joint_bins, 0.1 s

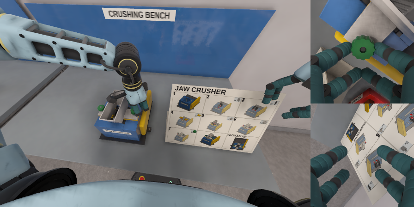R joints 144 81 -109 121 116 -115 15, 331 -333 314, 0 -1 -100, 87 49 0, 36, tips 19 -26 131, 19 26 131, -19 26 131, -19 -26 131. L joints -48 146 59 122 -62 70 110, 370 100 183, 0 0 -100, 80 60 0, 24, tips 18 21 130, 19 -19 131, -19 -7 126, -19 6 126. Torso joints 636. Camera 127 5 548, 60 5 -80, 9 -100 0

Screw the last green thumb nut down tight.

128 128 128 128 128 128 128 84 128 128 128 128 128 128 128 128 128 128 128 128 127 128 129 129 126 128 117 15 128 128 128 128 128 128 128 127 129 128 129 129 128
